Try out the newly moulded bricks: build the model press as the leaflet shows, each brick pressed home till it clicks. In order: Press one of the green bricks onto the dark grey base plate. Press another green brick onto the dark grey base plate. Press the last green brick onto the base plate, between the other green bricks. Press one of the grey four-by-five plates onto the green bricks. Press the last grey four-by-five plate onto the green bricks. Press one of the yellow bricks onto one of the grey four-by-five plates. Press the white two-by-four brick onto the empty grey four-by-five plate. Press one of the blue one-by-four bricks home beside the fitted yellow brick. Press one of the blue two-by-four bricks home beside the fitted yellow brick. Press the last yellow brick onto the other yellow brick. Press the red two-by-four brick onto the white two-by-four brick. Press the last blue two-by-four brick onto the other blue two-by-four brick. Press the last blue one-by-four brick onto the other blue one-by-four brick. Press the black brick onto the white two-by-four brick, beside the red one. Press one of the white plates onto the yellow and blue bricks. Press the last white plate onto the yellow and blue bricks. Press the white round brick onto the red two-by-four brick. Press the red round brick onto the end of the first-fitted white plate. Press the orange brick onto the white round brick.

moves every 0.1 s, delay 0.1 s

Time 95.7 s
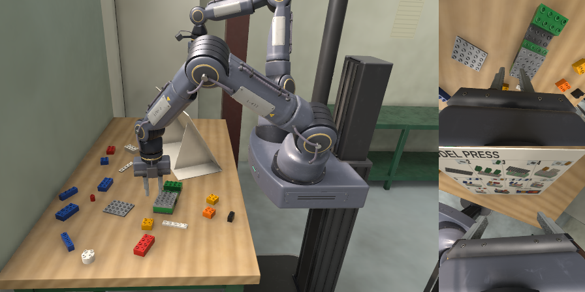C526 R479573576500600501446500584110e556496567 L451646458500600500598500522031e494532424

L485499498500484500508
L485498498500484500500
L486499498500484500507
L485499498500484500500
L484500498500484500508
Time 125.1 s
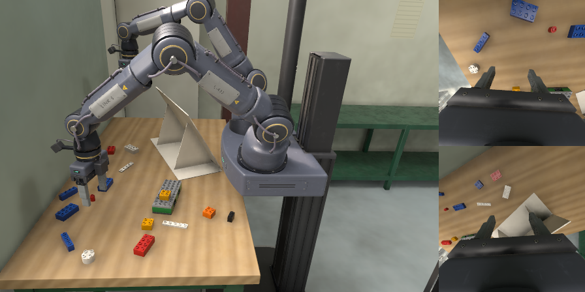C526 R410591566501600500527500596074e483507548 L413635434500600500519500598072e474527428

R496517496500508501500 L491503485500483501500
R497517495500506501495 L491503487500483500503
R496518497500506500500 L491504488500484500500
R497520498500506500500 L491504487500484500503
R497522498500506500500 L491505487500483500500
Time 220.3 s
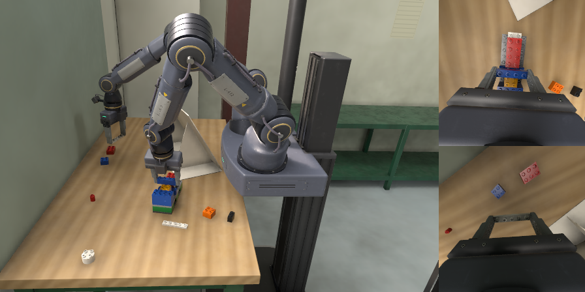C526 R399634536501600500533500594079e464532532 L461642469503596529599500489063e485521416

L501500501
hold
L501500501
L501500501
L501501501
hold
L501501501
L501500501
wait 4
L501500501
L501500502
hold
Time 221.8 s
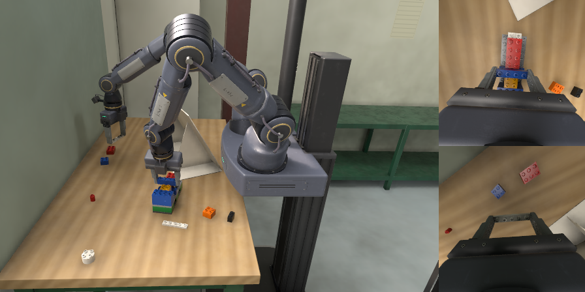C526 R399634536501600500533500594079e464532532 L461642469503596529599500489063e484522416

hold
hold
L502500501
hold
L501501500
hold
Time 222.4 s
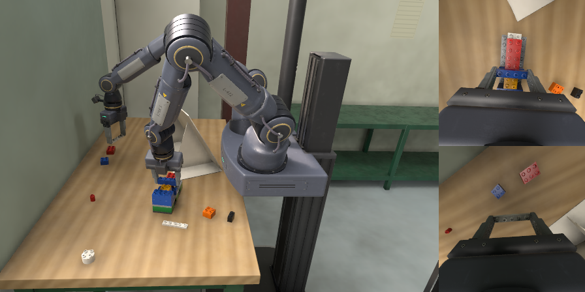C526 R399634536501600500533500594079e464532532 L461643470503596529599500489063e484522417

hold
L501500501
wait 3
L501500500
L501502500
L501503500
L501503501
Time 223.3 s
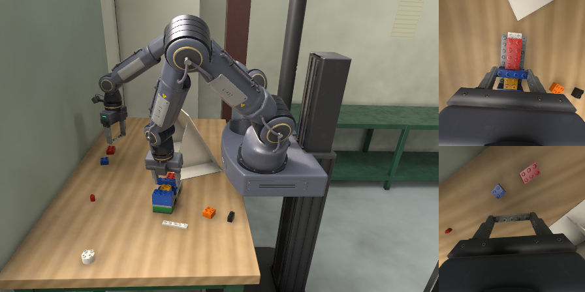C526 R399634536501600500533500594079e464532532 L461644470503596529599500489063e483522417

L501503501
L501503500
L501503500
L501502500
L500502501
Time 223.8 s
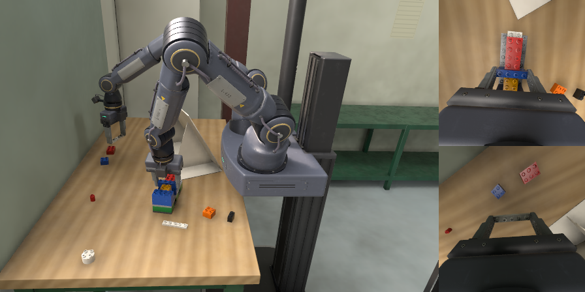C526 R399634536501600500533500594079e464532532 L461646470503596529599500489063e482523417

hold
hold
L501500500
hold
L501501500
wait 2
L501501500
L501504501
L501506501
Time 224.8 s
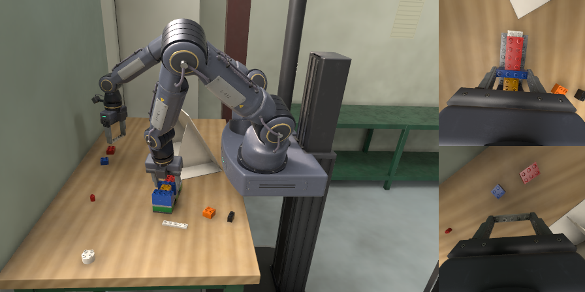C526 R399634536501600500533500594079e464532532 L461646470503596529599500489063e481524417

L501506501
L501506501
L501506501
L501507501
hold
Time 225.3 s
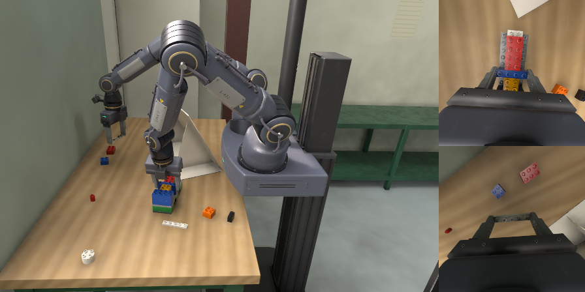C526 R399634536500600500533500594079e464532532 L461647470503596529599500489063e481525418

L501508501
hold
hold
L501507501
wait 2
L501499500
L501498500500500500514
L501498500500500500513
hold
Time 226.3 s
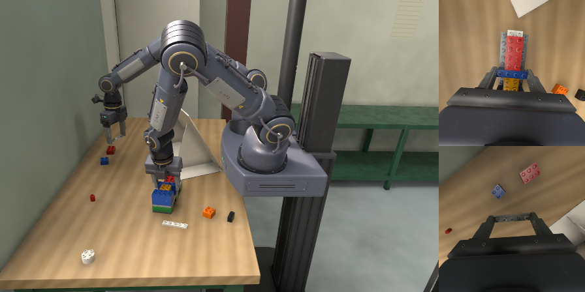C526 R398635536501600500533500594079e464532532 L461647470504596529599500489063e481525417

L502499500500500501500
hold
hold
L500498501
L501493500
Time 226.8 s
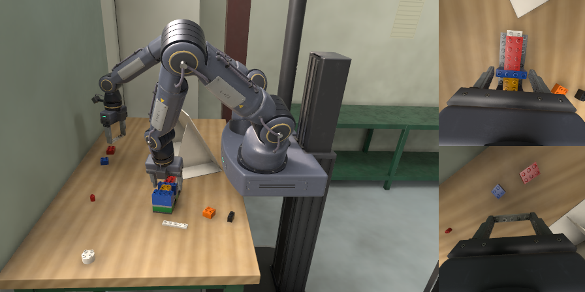C526 R399634536501600500533500594079e464532532 L461647470503596529599500489076e481524417

L502487500
L501483500
L500482500
L500487500
hold
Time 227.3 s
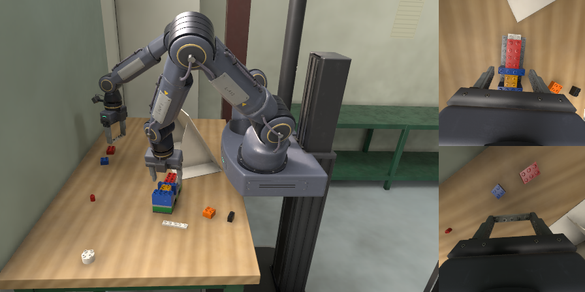C526 R399634536501600500533500594079e464532532 L461639469503596529599501489076e487520416

hold
L501500501
L501500500
L504499496499497500500
L507498490498493500500
L510498484497488499500
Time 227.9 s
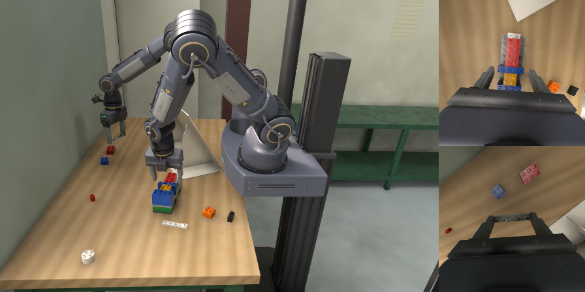C526 R398634536501600500533500594079e464532532 L462639468502596528600500492076e487519416

L511498480496485499503
L512498478495484499500
L513497479495484499496
L513498480496485499500
L513499480496485499489
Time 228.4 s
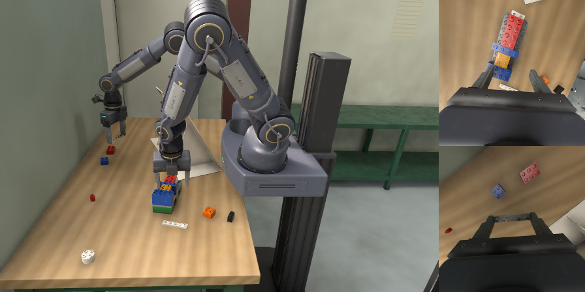C526 R399634536501600500533500594079e464532532 L469638457497598521598498521079e495511419

L513499480496484499500
L513499481495484499493
L514500481495484499500
L514500482495485499497
L516500483496484498500
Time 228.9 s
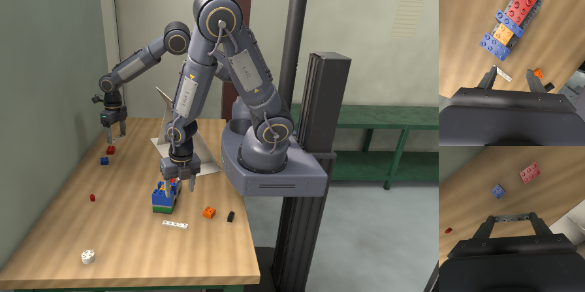C526 R399634536501600500533500594079e464532532 L475638447494599512588499548062e499506424

L516501484497484498497
L516502485498484498500
L516502486498484498497
L516504486498484498500
L517506486498484498497
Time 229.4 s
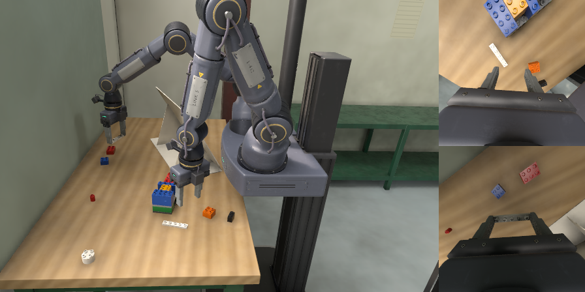C526 R399634536501600500533500594079e464532532 L483640440495600507570499571056e500505427

L516508486498485498500
L516508485498485498497
L515509486498484498500
L515509487498484498500
L515509488498486498500
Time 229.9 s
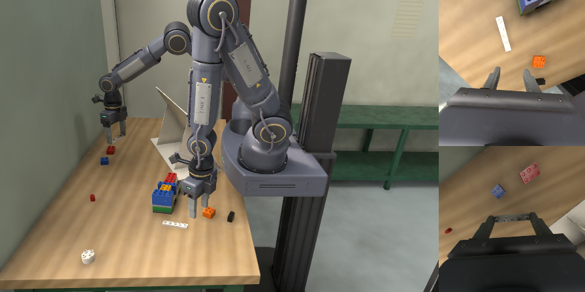C526 R399634536500600500533500594079e464532532 L490644433498600503550499587050e495507429

L514508490498487498500
L512507493498489498500
L509505496499492499503
L505502498
hold
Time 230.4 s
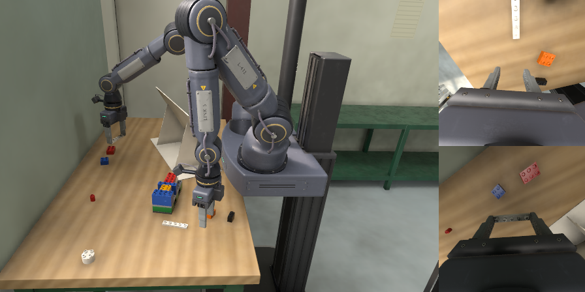C526 R399634536501600500533500594079e464532532 L496648429500600500532500595050e489511429

hold
L501499501500500500495
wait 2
L500500500500500500505
R500499499 B499499500
R499499498 B498498500
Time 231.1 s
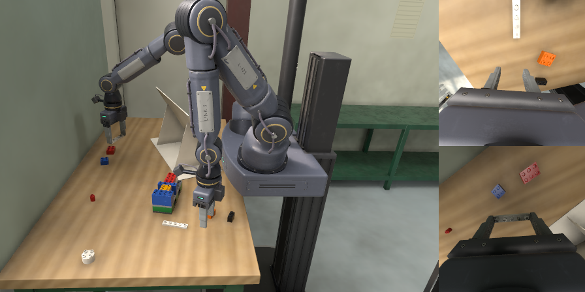C526 R399634536501600500533500594079e464532532 L496648429500600500532499595048e489511428

R497499497 B496497500
R496499496 B495496500
R494500494 B493494500
R493499493 B492492499
R492500492 B491491499
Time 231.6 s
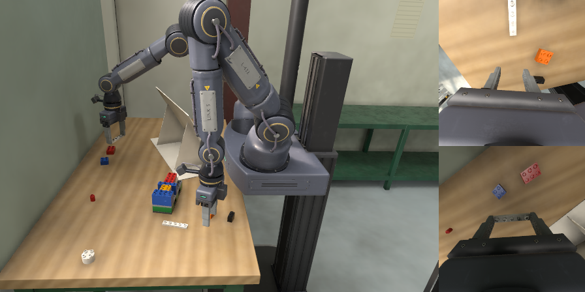C526 R398634536501600500533500594079e465534533 L498648431500600501532499595048e491511430

R491499491 B490491500
R490499490 B489490500
R490499489 B488490499
R489500489 B488489499
R489500489 B487489500
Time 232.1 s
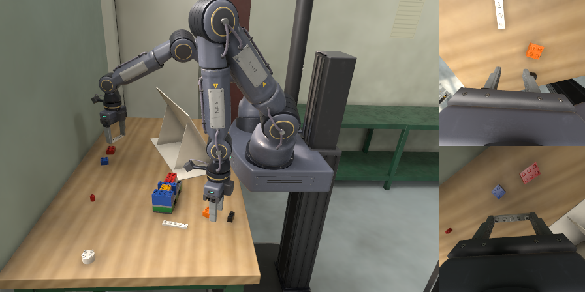C526 R398634536501600500533500594079e468540537 L504648437500600501532499595048e497511437

R489499489 B487488500
R490499489 B488489499
R489499489 B489489499
R489500490 B489490500
R491499491 B489491500
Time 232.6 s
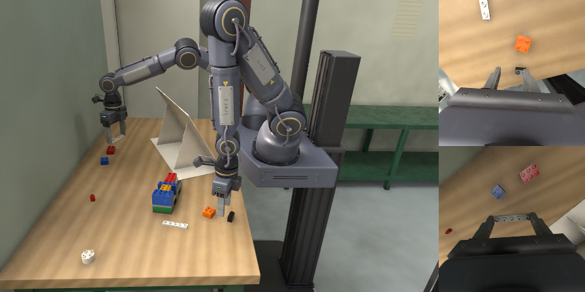C526 R398634537501600500534500594079e471546541 L509648443500600500532499595048e502511442

R492499491 B490492500
R493499492 B492492500
R494500494 B493493500
R495500495 B494495499
R498499497 B496496499
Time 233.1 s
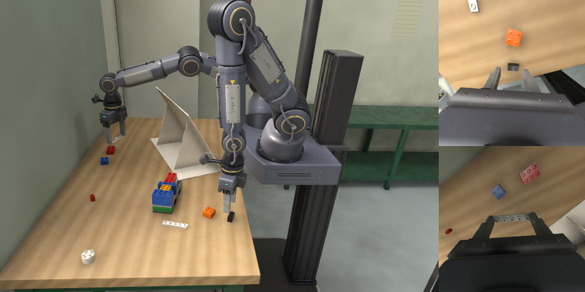C526 R398635537501600500534500594079e473554546 L513648447500600500532499595048e507511446

R499499498 B497498500
hold
R501499500
R501498500500499500500
hold
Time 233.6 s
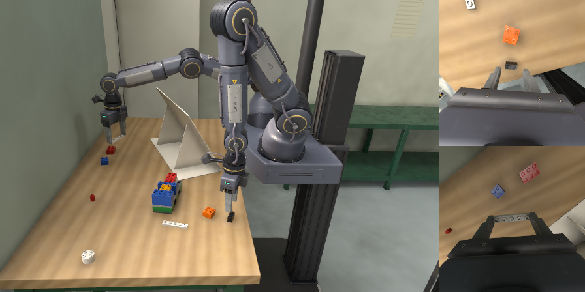C526 R399634536500600500533500594079e474556547 L514648448500600501533499595048e508511447

hold
hold
L501510501
L501519501
L501523500500499500500
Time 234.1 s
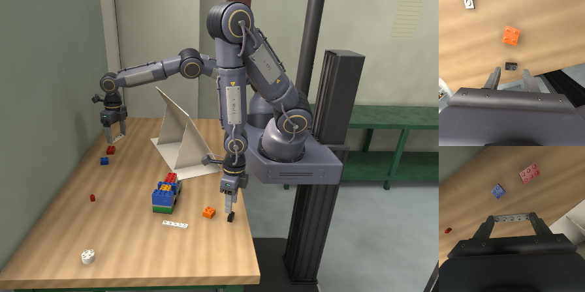C526 R398634537501600500533500594079e474556547 L514652448500600500533499595048e502516448

L501519499
L501516499
L501512500
L501506501
L501502501
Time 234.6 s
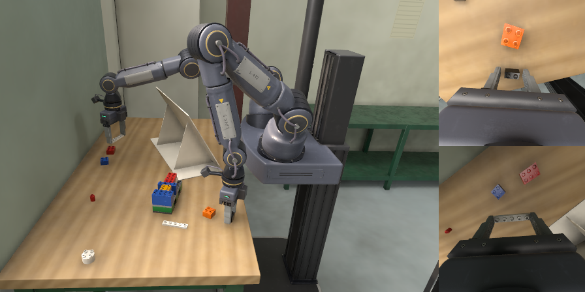C526 R398634537501600500533500594079e474556547 L514659448500600501532499595048e494525448

hold
L501499500500500500460
L501499500500500500460
L500499500500500500460
hold
